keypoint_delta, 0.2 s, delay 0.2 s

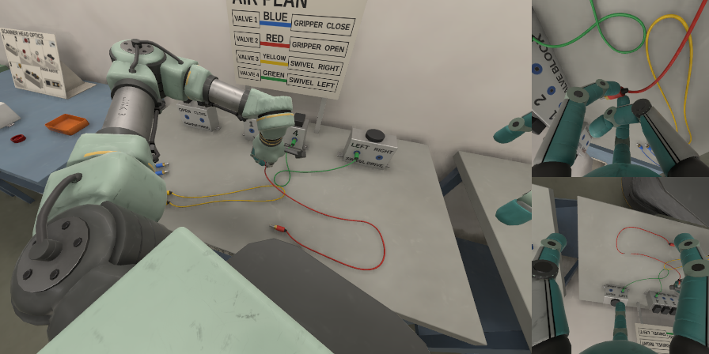R 298 153 121, 0 100 0, -80 0 60, 142, tips 0 -82 147, 71 41 147, -71 41 147. L 1 454 448, -7 94 32, 20 33 -92, 18, tips 0 -28 100, 12 -2 144, -11 -1 144. Base. Head 36 49. Camera 538, 0 76 65, 100 0 0

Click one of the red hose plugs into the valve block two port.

R499500500501500501501500501 L447511599528495515557505486t500500500i481501490m520501489
